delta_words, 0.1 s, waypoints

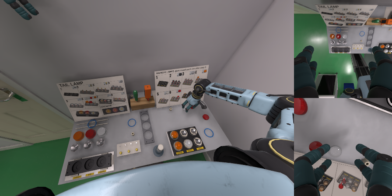R 307 623 368, 0 100 -1, -88 -1 -47, 50, tips 19 -33 131, 19 33 131, -19 33 131, -19 -34 131. L -360 69 304, 0 100 0, 98 0 18, 112, tips 19 66 131, 19 -66 131, -19 -66 131, -19 66 131. Base. Head -10 54. Camera 716, 0 81 59, 100 0 0

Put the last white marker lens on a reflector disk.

R right 8 down 43 away 43 tipaway 1 cw 16 close 1t500500500i500500500m500500500r500500500 L right 0 tipaway 0 B500500500 E502496
